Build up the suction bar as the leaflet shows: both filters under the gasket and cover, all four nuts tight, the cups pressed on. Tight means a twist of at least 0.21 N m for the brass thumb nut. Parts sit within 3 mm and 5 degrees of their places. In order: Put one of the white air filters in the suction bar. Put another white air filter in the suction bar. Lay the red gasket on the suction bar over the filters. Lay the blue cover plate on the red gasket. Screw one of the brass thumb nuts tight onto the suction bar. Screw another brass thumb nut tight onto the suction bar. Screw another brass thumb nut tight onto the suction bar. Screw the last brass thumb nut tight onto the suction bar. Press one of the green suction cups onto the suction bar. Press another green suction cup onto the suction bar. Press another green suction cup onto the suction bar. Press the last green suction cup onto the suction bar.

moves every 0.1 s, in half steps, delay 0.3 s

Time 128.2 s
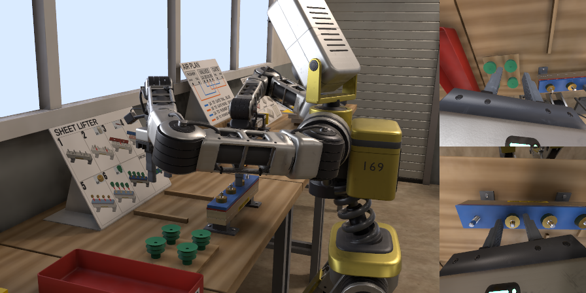C514 R516612584500600499500499400043e538544652 L465592529500600500563500578043e483555461

R501500498500478500500
hold
hold
hold
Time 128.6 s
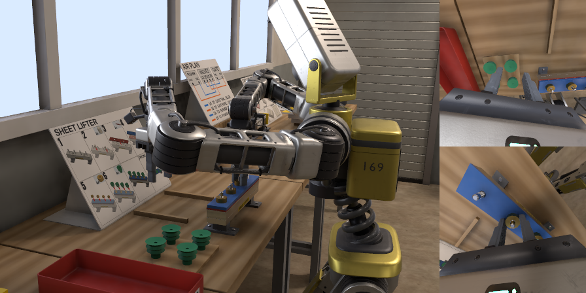C514 R516612584500600500558499419029e538546652 L465592529500600500563500578043e483555461

R500500500500548500500
R500500500500596500500
R500500500500612500500e504488497
R500500500500614500500e504484497
R500500500500614500500e502486496
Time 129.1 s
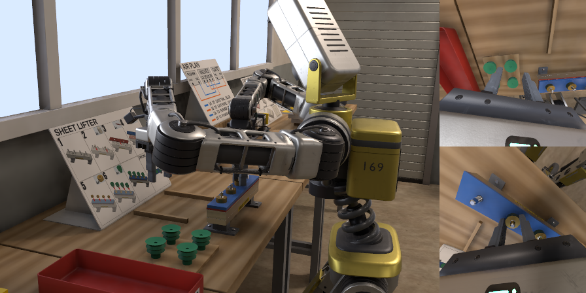C514 R516612584500600500546500411028e538546652 L465592529500600500563500578043e483555461

R500500500500614500500e502486496
R500502500500614500500e502486496
R500502500500614500500e502488496
R501502498500614500500e500488496
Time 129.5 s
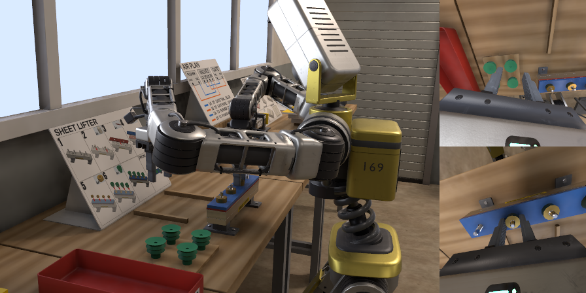C514 R516612584500600500462500407028e538543652 L465592529500600500563500578043e483555461

R499502497500614500500e500488496
R499502497500614500500e501486494
R498502499500614500500e501486494
R498502499500614500500e500484496
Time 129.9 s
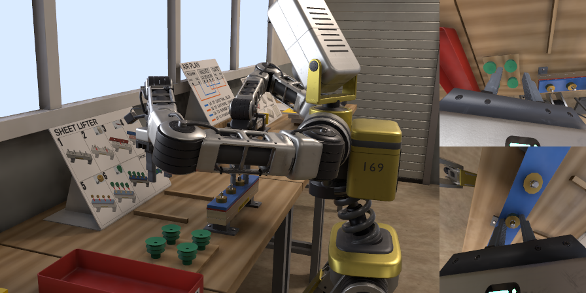C514 R516612584500600500402500480028e539540651 L465592529500600500563500578043e483555461

R498502499499614502500e501484494
R498502499499614502500e501484494
R498500499500614500500e502484492
R498502499500614500500e500484491
